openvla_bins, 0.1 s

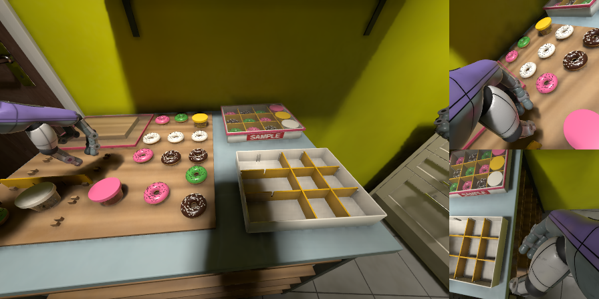R 420 -37 256, -65 76 5, -2 -8 100, 39, tips 15 20 124, 21 74 125, 4 74 125, -12 75 122. L -305 11 324, 1 74 67, -24 66 -72, 16, tips 14 -31 124, 24 -62 125, 6 -62 125, -10 -40 66. Base. Camera 319, 0 -76 -65

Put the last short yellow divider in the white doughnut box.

128 128 128 128 128 128 104 128 128 128 128 128 128 128 128 128 128 128 128 114 130 126 128 121 122 42 128 128 128 128 128 128 128 128 128 128 128 128 128 128 128
